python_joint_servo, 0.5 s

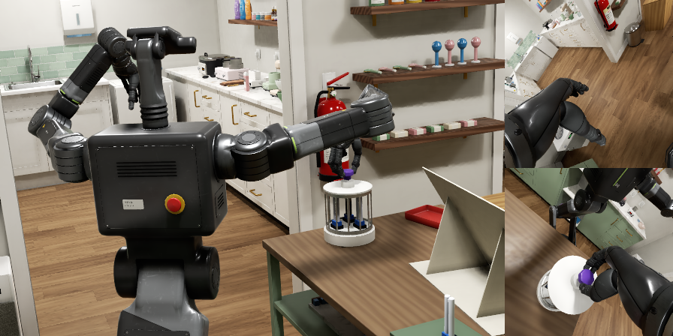R joints 112 61 -115 69 134 -106 -118, 406 -421 1097, 0 1 -100, -59 80 0, 26, tips 16 26 124, 24 68 125, 6 67 124, -10 43 56, -22 42 51. L joints 95 39 -45 100 68 -115 46, 468 217 1310, 0 0 -100, -100 0 0, 96, tips 15 12 123, 21 -106 124, 4 -106 125, -13 -107 122, -28 -104 102. Torso joints 364. Base. Camera -1538 -547 1625, 95 20 -25, 19 -98 -7
right.servo_j([1.950, 1.071, -2.015, 1.197, 2.344, -1.856, -2.053])
right.gripper.move(0.026)
right.move_thumb(0.016, 0.026, 0.124)
right.move_index(0.024, 0.068, 0.125)
right.move_middle(0.006, 0.067, 0.124)
right.move_ring(-0.010, 0.043, 0.056)
right.move_little(-0.022, 0.042, 0.051)
left.servo_j([1.665, 0.684, -0.785, 1.746, 1.182, -2.014, 0.801])
left.gripper.move(0.096)
left.move_thumb(0.015, 0.012, 0.123)
left.move_index(0.021, -0.106, 0.124)
left.move_middle(0.004, -0.106, 0.125)
left.move_ring(-0.013, -0.107, 0.122)
left.move_little(-0.028, -0.104, 0.102)
torso.move(0.364)
base.move(0.000, 0.000, 0.000)

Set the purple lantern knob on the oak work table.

right.servo_j([1.972, 1.066, -1.999, 1.176, 2.349, -1.890, -2.023])
right.gripper.move(0.014)
right.move_thumb(0.015, 0.032, 0.123)
right.move_index(0.023, 0.063, 0.124)
right.move_middle(0.006, 0.067, 0.125)
right.move_ring(-0.011, 0.043, 0.056)
right.move_little(-0.021, 0.042, 0.050)
left.servo_j([1.665, 0.684, -0.785, 1.744, 1.182, -2.014, 0.801])
